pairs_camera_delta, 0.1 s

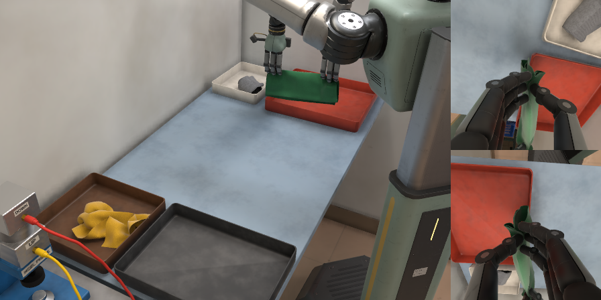R 378 -262 1693, 0 83 56, -35 53 -77, 0, tips 0 -14 143, 23 -3 144, 0 4 148, -23 -6 144. L 184 -298 1754, 1 82 57, 35 -53 77, 2, tips 0 16 144, 23 0 145, 0 -4 148, -23 0 145. Base. Camera 933, 0 -83 -56

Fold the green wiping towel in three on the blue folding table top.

R: position x=+0 y=+0 z=+0 rotation rx=+0.1 ry=+0.1 rz=-0.1 grip=-1 thumb thumb_x=+0 thumb_y=+11 thumb_z=-5 index index_x=+0 index_y=-2 index_z=-1 middle middle_x=+0 middle_y=-11 middle_z=-5 ring ring_x=+0 ring_y=-1 ring_z=+0 | L: position x=+0 y=+0 z=+0 rotation rx=+0.1 ry=+0.0 rz=-0.1 grip=-2 thumb thumb_x=+0 thumb_y=-13 thumb_z=-6 index index_x=+0 index_y=+4 index_z=-2 middle middle_x=+0 middle_y=+10 middle_z=-5 ring ring_x=+0 ring_y=+5 ring_z=-3 | base forward=+2 left=-5 turn_left=-4.1
